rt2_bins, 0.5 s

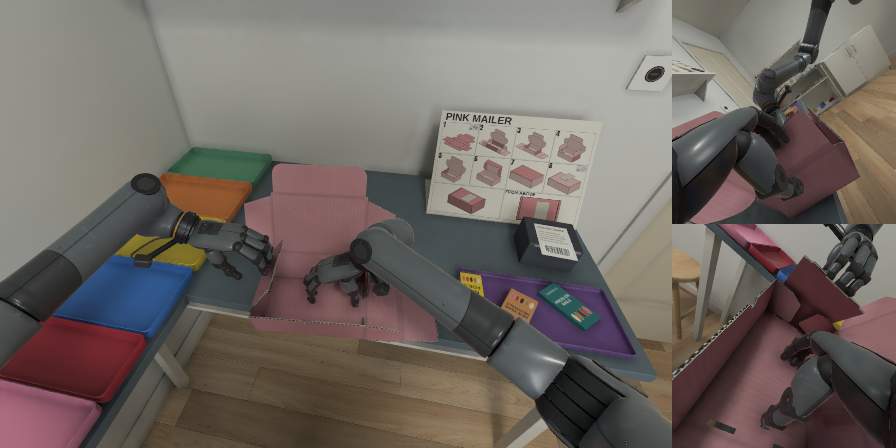R 560 84 798, 1 1 -100, 5 100 1, 80, tips 17 -2 124, 28 93 124, 6 95 124, -17 95 121. L 535 252 895, 3 -45 -89, -5 89 -45, 55, tips 17 -8 124, 26 -79 125, 6 -80 124, -15 -80 121. Base. Head 9 41. Camera 129 13 1403, 75 11 -66, 15 -99 0

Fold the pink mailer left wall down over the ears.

0 128 128 128 128 128 128 48 128 128 128 128 128 128 128 128 128 128 128 128 128 120 117 122 129 128 152 128 127 128 127 129 128 128 128 128 128 128 128 128 128 128 128 128
